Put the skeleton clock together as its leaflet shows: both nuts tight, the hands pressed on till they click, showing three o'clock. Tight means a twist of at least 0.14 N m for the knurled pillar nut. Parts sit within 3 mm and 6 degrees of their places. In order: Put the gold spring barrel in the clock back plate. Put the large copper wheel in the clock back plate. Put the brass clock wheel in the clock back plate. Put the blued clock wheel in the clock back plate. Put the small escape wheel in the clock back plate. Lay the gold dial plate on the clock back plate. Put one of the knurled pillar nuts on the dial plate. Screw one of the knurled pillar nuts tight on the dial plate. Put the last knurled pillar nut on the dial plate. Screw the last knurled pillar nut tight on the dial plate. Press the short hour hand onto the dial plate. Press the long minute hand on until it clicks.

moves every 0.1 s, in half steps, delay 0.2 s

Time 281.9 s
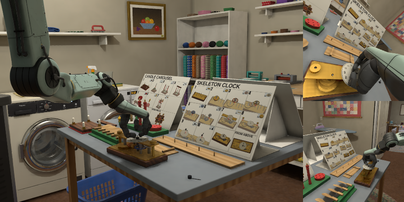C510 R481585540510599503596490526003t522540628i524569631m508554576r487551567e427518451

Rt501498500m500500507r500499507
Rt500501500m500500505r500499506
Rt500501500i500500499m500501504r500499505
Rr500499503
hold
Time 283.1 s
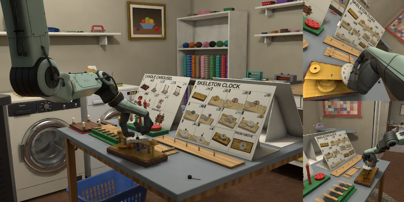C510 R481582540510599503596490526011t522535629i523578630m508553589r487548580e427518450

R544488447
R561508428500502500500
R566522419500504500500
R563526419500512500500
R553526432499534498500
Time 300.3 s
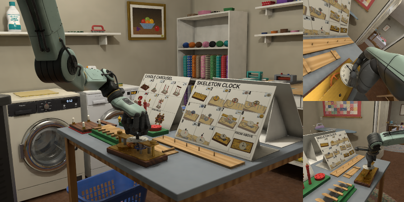C510 R481583542510599495585489448000t522542628i524567631m508554576r487551568e433512477

R500518503
R500518503498500501500
R500518503
hold
hold
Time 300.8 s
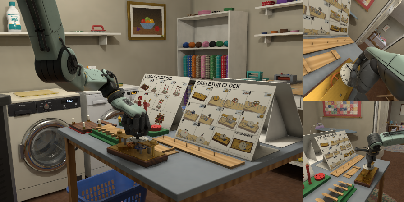C510 R481584542509599495584490448000t522542628i524568631m508554576r487551568e433512477

R500512503
R500508503
R500504503
R500502503
R500502503
Rt501505498i502492495m500500499r500501500
hold
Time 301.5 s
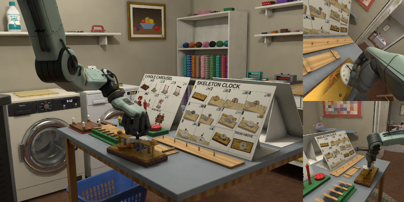C510 R481584542509599495585490448000t522542628i524568631m508554576r487551568e433512477

hold
Rt500503499i500496498
Rt499500500i499500500m500500501r500499500
Rt500499500i500501500
Rt500499500i500501500
Rt500498500i500501500
Rt500498500i500501500
Rt500495500i499506500r500500501
Rt500492500i499512499m500499506r500499506
Rt500492501i499510499m500500507r500497507
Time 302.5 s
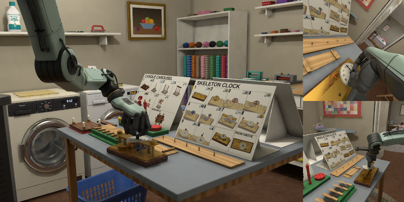C510 R481583542509599495585490448003t523540628i524570631m508554576r487551568e433512477

Rt500496500m500500507r500498508
Ri500501500m500500507r500499506
Rt500501500m500499506r500500504
Rr500500503
hold
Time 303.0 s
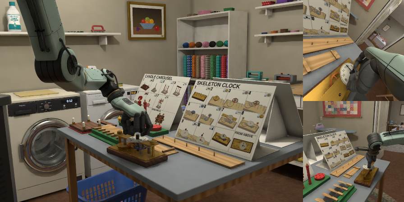C510 R481583542509599495585490448015t523532629i523580631m508553586r487548578e433512477

R501500504
R501492504
R502482503
R502472503
R501466504500486500500
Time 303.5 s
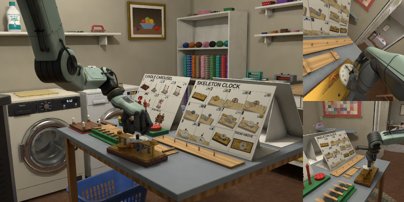C510 R481581542509599495585490448014t522533629i523580631m508552589r487548580e433512476

R500466503500462503500
R500468500501446504500
R502470499501440504500
R503474500501438504500
R505478503501438504500
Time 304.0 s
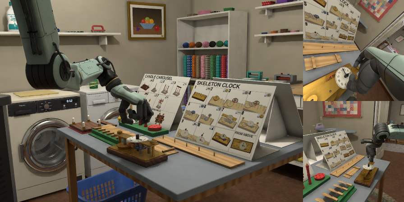C510 R480571541508600498597492476014t522533629i523580631m508552589r487548580e431515466

R504478505500440503500
R502476503500440503500
R502474503501442504500
R502472503501446504500
R502480503500460503500
